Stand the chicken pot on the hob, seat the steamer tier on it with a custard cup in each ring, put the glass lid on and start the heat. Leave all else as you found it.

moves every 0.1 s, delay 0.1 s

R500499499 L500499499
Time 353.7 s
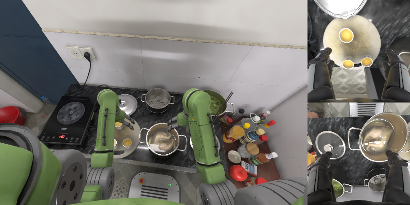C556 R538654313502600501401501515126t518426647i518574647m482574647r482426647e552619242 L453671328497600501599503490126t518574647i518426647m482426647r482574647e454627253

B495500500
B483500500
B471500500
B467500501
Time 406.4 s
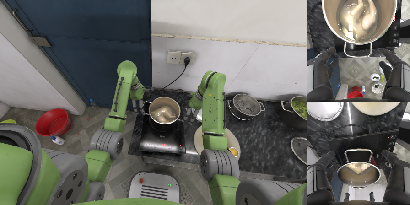C556 R549655338478597505480501402113t519435647i518564647m482565647r482436647e555616264 L487654353522598499484502401113t519565647i518435647m482436647r482565647e461616282

B501481500
B501474500
B501468499
R503500499 B501462499
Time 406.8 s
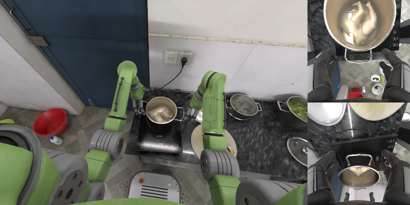C556 R550655338479598505480501402113t519435647i518564647m482565647r482436647e557616264 L487654353522597499484502401113t519565647i518435647m482436647r482565647e462616282

B501457499
B501452500
B502447499
B502443499
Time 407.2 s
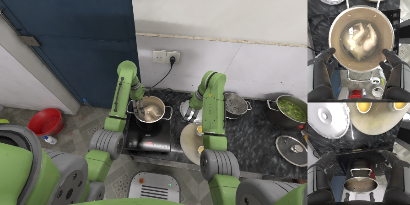C556 R549655338478597505480501402113t519435647i518564647m482565647r482436647e556616264 L487654353522597499484502401113t519565647i518435647m482436647r482565647e461616282

B502440499
B502437499
B502434499
B502433499
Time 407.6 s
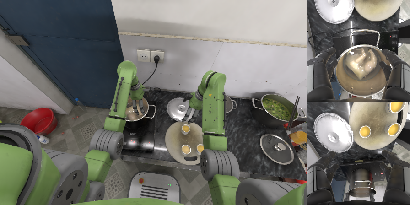C556 R549655338478597505480501402113t519435647i518564647m482565647r482436647e555616264 L487654353522598499484502401113t519565647i518435647m482436647r482565647e461616282

B502432499
B502432499
B502432499
B502433499
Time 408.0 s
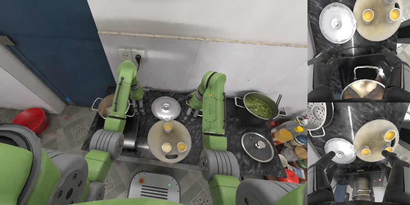C556 R549655338478597505480501402113t519435647i518564647m482565647r482436647e555616264 L487654353522598499484502401113t519565647i518435647m482436647r482565647e460616282

B502435499
B502437499
B501440499
B501443499
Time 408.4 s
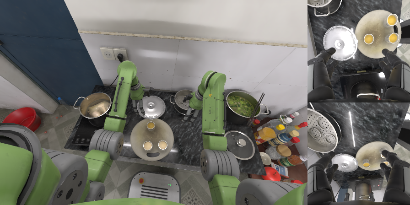C556 R549655338478597505480501402113t519435647i518564647m482565647r482436647e554616264 L486654353522598499484502401113t519565647i518435647m482436647r482565647e460616282

B502447500
B502452500
B501458499
B501463499
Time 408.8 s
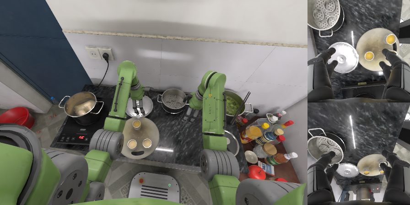C556 R549655338478597505480501402113t519435647i518564647m482565647r482436647e554616264 L486654353522598499484502401113t519565647i518435647m482436647r482565647e460616282

B501468500
B501475500
B500481499
B500488499
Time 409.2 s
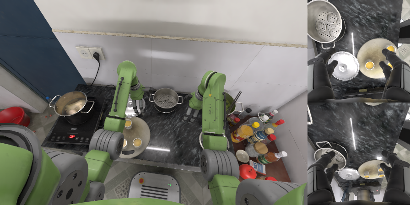C556 R549655338478597505480501402113t519435647i518564647m482565647r482436647e554616264 L486654353522598499484502401113t519565647i518435647m482436647r482565647e459616282

B500494500
hold
hold
hold
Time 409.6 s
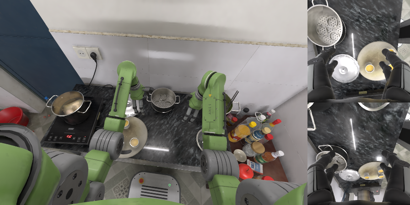C556 R549655338478597505480501402113t519435647i518564647m482565647r482436647e554616264 L486654353522598499484502401113t519565647i518435647m482436647r482565647e460616282

hold
hold
hold
R500503499e500503501 L500503499e500503501
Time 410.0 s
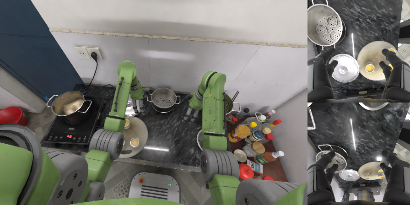C556 R549655338478597505480501402113t519435647i518564647m482565647r482436647e555616264 L487654353522598499484502401113t519565647i518435647m482436647r482565647e461616282

R499510499e500510501 L499510499e500510501
R499517499e500518501 L499517499e500518501
R500523499e500523501 L500523499e500523501
R500528499e500526500 L500528499e500526500
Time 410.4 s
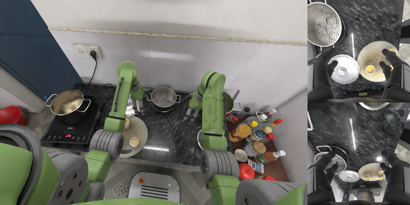C556 R549655338478597505480501402113t519435647i518564647m482565647r482436647e555616264 L486655353522598499484502401113t519565647i518435647m482436647r482565647e460616282

R500526499e500525501 L500526499e500525501
R500523499e500524501 L500523499e500524501
R500521499e500523501 L500522499e500523501
R500520499e500522501 L500521499e500522501
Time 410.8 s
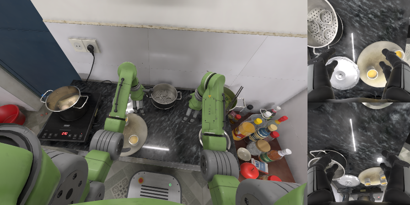C556 R549657338478597505480501402113t519435647i518564647m482565647r482436647e555617263 L486656353522598499484502401113t519565647i518435647m482436647r482565647e460617282

R500516499e500519502 L500516499e500519502
R500508499e500511502 L500508499e500511502
hold
hold
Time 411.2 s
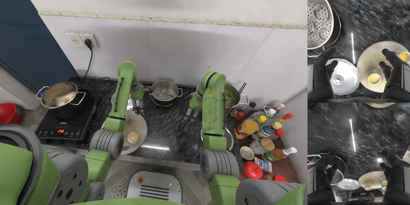C556 R549655338478597505480501402113t519435647i518564647m482565647r482436647e555616264 L487655353522598499484502401113t519565647i518435647m482436647r482565647e460616282

hold
hold
R500501506t500501500r500501500 L500500505t500499500i500501500
R500502513500499500500t500507500i500494500m500494500r500507500 L500501512500499500500t500493500i500506500m500506500r500494500
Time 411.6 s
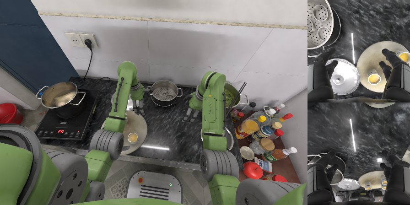C556 R549655338478597505480501402113t519435647i518564647m482565647r482436647e555617264 L487655353522598499484502401113t519565647i518435647m482436647r482565647e460616282

R501503520t500511500i500490500m500489500r500510500 L501502518t500491500i500507500m500507500r500493500
R502504523500499500500t500508501i500488502m500487502r500513502 L502504521500499500500t500492501i500513502m500513502r500487502
R502505527501499500500t500497500i500500499m500500499r500501500 L502504524501498500500t500502500i500501500m500500499r500500499
R502505530501499500500t500498500i500498500m500498500r500501500 L502504526501498500500t500501499i500503499m500503499r500497499
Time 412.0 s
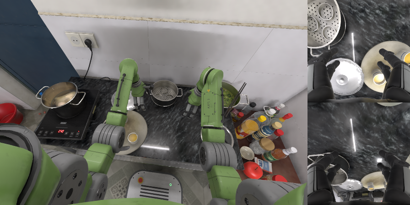C556 R550657346478597504481500402095t519444647i518556647m482556647r482445647e556616271 L487656360522598498485502401098t519556647i518443647m482443647r482558647e461615288

R502504532501498500500t500500499i500500499m500500499r500499499 L502504527501498500500r500499499
R502504534t500504499 L503504528501498500500t500497500
R502504535501499500500t500510500i500487500m500487500r500513500 L503503529501498500500t500492501i500512501m500512501r500488501
R502503535501498500500t500522500i500469498m500469498r500531498 L503503530501498500500t500479501i500529499m500529499r500471499
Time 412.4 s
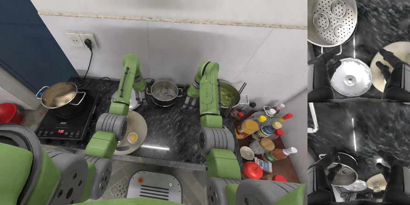C556 R551659360478597504483500401095t519443647i518554647m482555647r482446647e557613284 L488658372522598499488501401095t519557646i518446646m482446646r482555647e463613299

R502503533t499500500i500502500m500502500r500498500 L503504529501498500500t500499500i500499500m500499500r500501500
R502504530502499500500t500493500 L503504527502498500500e503492524
R502504527502499500500e502485526 L502503525502498500500i500483500
R502503524i500508499m500508499 L501503522501498500500m500492499r500508499
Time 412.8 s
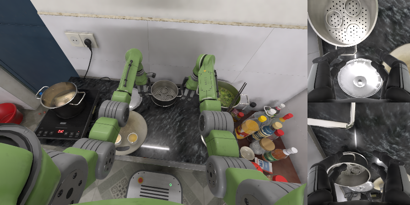C556 R552660374478597503486500401080t518450647i518546648m482546648r482454648e558606298 L490659385522598499490501400080t519550647i518454647m482454647r482546648e465606309

R502501521502499500500 L501501518
R501503515 L501503512501499500500
R501501508 L501501506
R500499501
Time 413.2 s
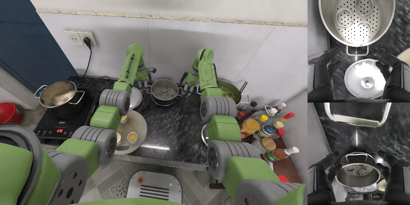C556 R552661383477597503488500401092t519446647i518554647m482554647r482446647e559597306 L491660393522598500492501400091t519554647i518446647m482446646r482554647e466600317

hold
L500499498
hold
hold
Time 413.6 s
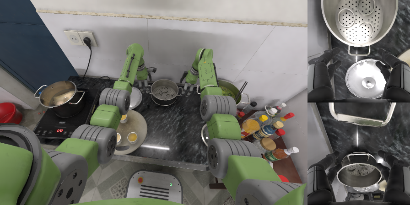C556 R552661384477597504487501401092t519446647i518554647m482554647r482446647e559597307 L491660394522598501492502400091t519554647i518446647m482446646r482554647e466600317

R500500499
R501500499
hold
hold
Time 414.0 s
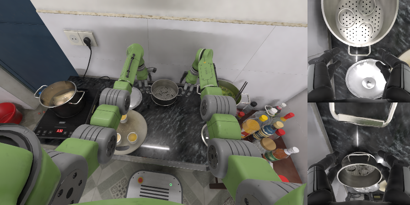C556 R552661384477597504487501401092t519446647i518554647m482554647r482446647e559597307 L491660394522598501492502400091t519554647i518446647m482446646r482554647e466600317

hold
R499504498e500494504 L500503498e500496502
R499509498 L500508498
R499513498 L500513498500499499500
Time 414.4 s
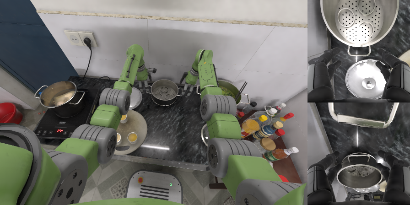C556 R552663384477597504487501401092t519446647i518554647m482554647r482446647e559597307 L491662394522598500492502400092t519554647i518446647m482446646r482554647e466601317

R499516499500500499500 L500517498
R500516499 L500517498
R500516499 L499516498
R500513499 L499514498
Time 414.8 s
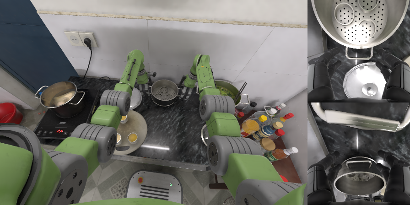C556 R552671384478598503487501401092t519446647i518554647m482554647r482446647e559598308 L491669393523597500493502400092t519554647i518446647m482446646r482554647e466603317

R500509498 L500510498
R499504498 L500505498
R500501498
R500499498500500500500
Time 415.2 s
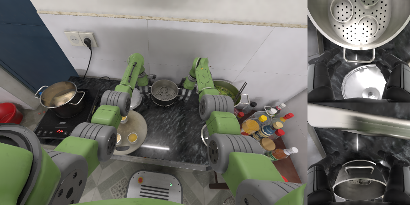C556 R552674385478598504487501401092t519446647i518554647m482554647r482446647e559599309 L491673393523597500493502400092t519554647i518446647m482446646r482554647e465604317

hold
hold
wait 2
R500498497
L500498498
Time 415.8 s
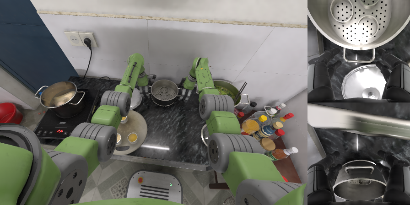C556 R552674385478598503487501401092t519446647i518554647m482554647r482446647e559599309 L491673393523597501493502400092t519554647i518446647m482446646r482554647e466604317

hold
hold
hold
Lt500479500i500518500
Lt500475501i500517501
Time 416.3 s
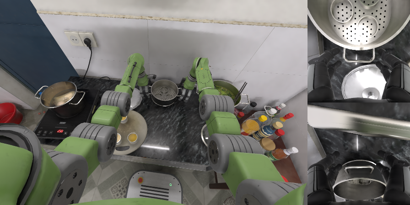C556 R552674385478598503487501401092t519446647i518554647m482554647r482446647e559599309 L491673393523597501493502400092t519554647i518446647m482446646r482554647e466604317

Lt500469497i500518500
Lt500471494i500518498
Lt500468488i500518498
Lt500470484i500516498
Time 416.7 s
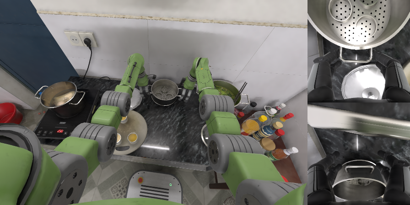C556 R552674385478598503487501401092t519446647i518554647m482554647r482446647e559599309 L491673393523597500493502400046t519524646i518462647m482446646r482554647e466604317

Lt499471482
Lt499476486i500521498
Lt500485490i500516498
Lt500492494i500505499
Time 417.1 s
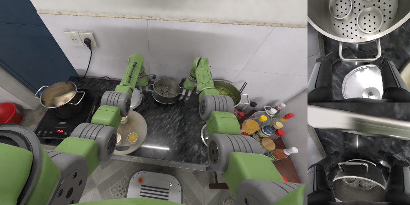C556 R552674385478598503487501401092t519446647i518554647m482554647r482446647e559599309 L491673393522597501493502400005t518494630i518473646m482446646r482554647e466604317

Lt500491491
Lt500490488
Rm500491500r500509500 Lt500491488i500503499
Rm500482501r500518501 Li500507498
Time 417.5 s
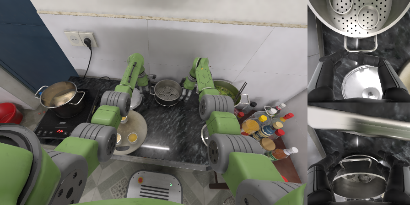C556 R552674385478598503487501401092t519446647i518554647m482555647r482445647e559599309 L491673393523597501493502400000t518483620i518477645m482446646r482554647e465604317

Li500509497
Rm499490501r499509501 Li500510497
Rm496500500r497501500 Li500509497
Rm495504500r497498500 Li500509496
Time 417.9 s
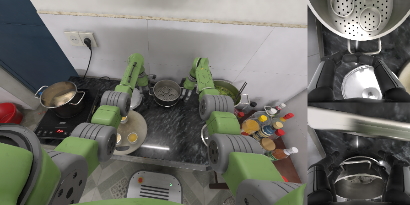C556 R552674385478598503488501401092t519446647i518554647m482544647r482458648e559599309 L491673393522597501493502400000t518478612i518484643m482446646r482554647e465604317

Rm495506500r497497500
Rm500491500r500507500 Li500507497
Lt500500501i500505498
hold
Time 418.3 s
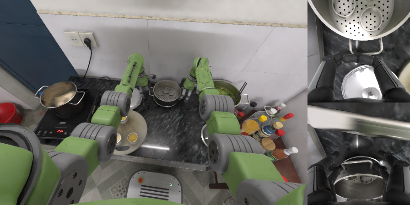C556 R552674385478598503488501401093t519445647i518554647m482547648r482457648e559599309 L491673393522597500493502400000t518478612i518487642m482446646r482554647e465604317

R499498498m500492500
Rm500494500 Li501506498
Rr500505499
Rm500496500r500504500 Li500505499
Rm500499500r500501500 Li500501500
Rm500501500r500499500 Li500499500
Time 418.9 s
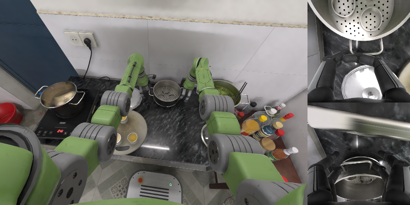C556 R552674384478598503488501401093t519445647i518554647m482544648r482460648e559599308 L491673393523597501494502400000t518478612i518487642m482446646r482554647e465604317

Rt500498500i500502500m500501500r500498500 Lt500502500i500499499m500498500r500502500
Rt500497500i500503500m500502500r500497500 Lt500503500i500499499m500497500r500503500
Rt500496500i500504500m500502500r500497500 Lt500504501i500498499m500496500r500504500
Rt500495500i500506500m500508500r500492500 Lt500514516i500490502m500494500r500506500
Rt500498500m500512499r500487499 Lt500533529i500479503m500490500r500511500
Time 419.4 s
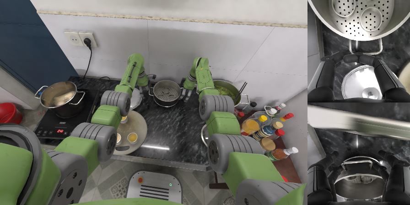C556 R552674384478598503488501401098t519443647i518556647m482547648r482457648e559599308 L491673393523597500493502400000t518480611i518484642m482444646r482557647e465604317

Rt500501500i500502500m500512499r500488499 Lt500559530i500470503m500486500r500515500
Ri500498500m500510498 Lt501574518i500470501m500487500r500513500
Ri500497499m500502499 Lt501569508i500479501r500507500
Rt500501500i500497500m500498500 Lt501540498i500487500
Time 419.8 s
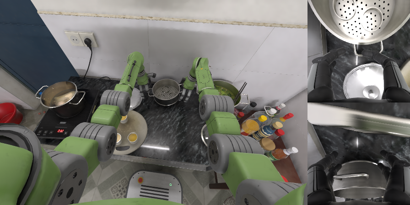C556 R552674385478598504488501401102t519442647i518560647m482559647r482444647e559599309 L491672394523597501493502400058t518530643i518456646m482429646r482572647e466604318

Lt500516498
Lt500494504
Lt500488505i500499500
Lt500487504
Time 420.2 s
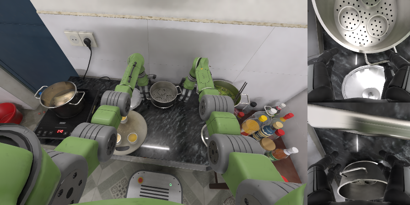C556 R552674384478598503487501401098t519443647i518557647m482558647r482444647e559599308 L491673393523597500493502400109t519569643i518444646m482426647r482574647e465604317

Lt500494502
hold
L500499499
hold
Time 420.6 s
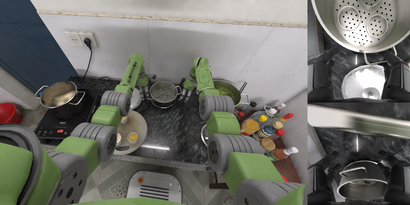C556 R552674385478598503487501401098t519443647i518557647m482557647r482444647e559599309 L491673393523597501493502400098t519557647i518443646m482426647r482574647e466604317

Lm500501500
Lm500503500r500498500
Lm500504500r500497500
Lm500504500r500496500
Lm500504500r500496500
Lm500504500r500496500
Lm500504500r500496500
Lm500504499r500496499
Lm500504499r500496499
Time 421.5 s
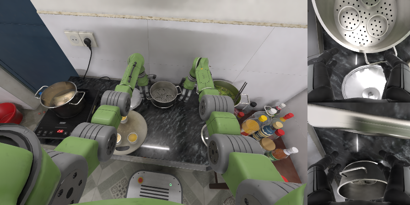C556 R552674385478598503487501401098t519443647i518557647m482557647r482444647e559599308 L491673393523597501493502400097t519557647i518443646m482435647r482566647e466604317

Lm500504500r500496500
Lm500504500r500496500
Lm500505500r500495500
Lm500504500r500495500
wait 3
R500497497t500501500i500497500m500497500r500502500 L499496498t500501499i500502500m500502500r500499500
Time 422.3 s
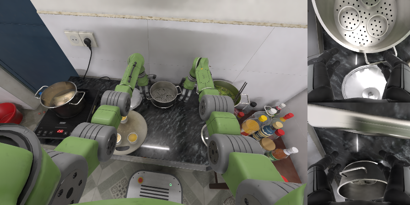C556 R552674385478598503487501401098t519443647i518557647m482557647r482444647e559599308 L491673393523597501493502400097t519557647i518443646m482443646r482558647e466604317

R501494497t500509501i500487501m500486501r500513501 L499494499t500495500i500511501m500511501r500490501
R501491498t500502500i500497500m500497500r500503500 L498491499t499500500i500501500m500502500r500498500
R501490498t500510500i500486500m500486500r500514500 L498489498t500495501i500507501m500508501r500492501
R501488497t500496499i500506499m500506499r500493499 L498487498t500501500i500495500m500496500r500503500
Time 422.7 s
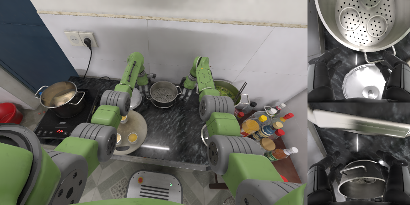C556 R553672384478598504487501401085t519448648i518550647m482549647r482450648e559599308 L490671394523597501493502400089t519554647i518449647m482449647r482552647e465603317

R502485497r500492499 L497487499
R502483498r500488499 L496484499r500504499
R503482498t500498500r500496500 L495482498
R503480498500498500500 L496481498500498500500
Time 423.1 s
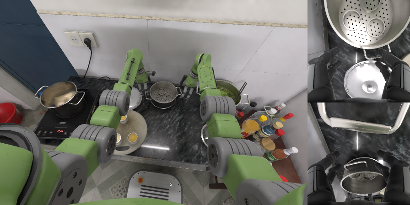C556 R553667384478598504487501401093t519445647i518554647m482554647r482444647e559598307 L489666394523597501493502400094t519555647i518445647m482446647r482554647e465602317

R502480499500496500500r500502500 L497482497500496500500r500501500
R499480500500494500500 L499480495500494500500
R497480502500492500500 L500480492500492500500
R495480503500490500500 L501481489500491500500
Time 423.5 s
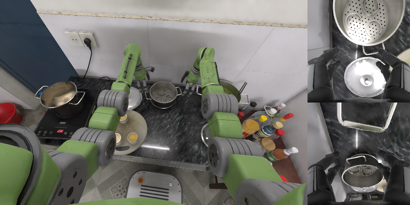C556 R554659384478598503492501400095t519444647i518555646m482555646r482444647e559595308 L488658393523597502499503400095t519555647i518444647m482445647r482555647e464601315

R494481503500490500500 L502482486499491500500
R493482503500491500500 L503482484499492500500
R492482504500492500500e497486511 L503483484499492500500
R492484504500493500500 L503485484499493500500
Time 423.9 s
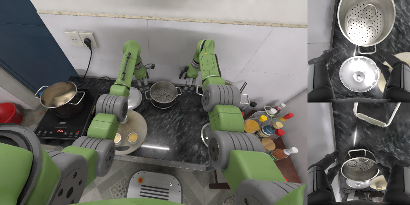C556 R552651387478597500506501400095t519444647i518555646m482555646r482445647e559587312 L489650388522597505512503401095t519555647i518444647m482445647r482556647e464601310

R492487503500494500500 L503487484499494500500
R493489502500495500500 L503489486500495500500
R494491501500496500500 L503492488500496500500
R497494500 L502496492
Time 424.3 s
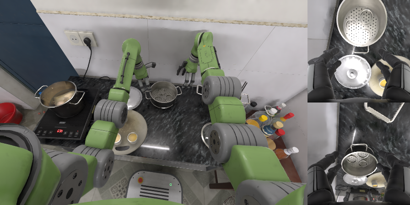C556 R549645389478597497516501401095t519444647i518555646m482555646r482445647e557581315 L490644382521597508522503402095t519555647i518444647m482445647r482556647e464601304

R499497499
hold
hold
L500499499
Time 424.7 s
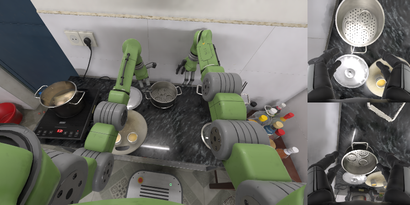C556 R548644390478597497518501402095t519444647i518555646m482555646r482445647e557579316 L490643380521597508523503403095t519555647i518444647m482445647r482556647e464601302

hold
R500501497 L500501499
R500507497e500509500 L500508499e501507503
R500516497e500517501 L500516499e501516503
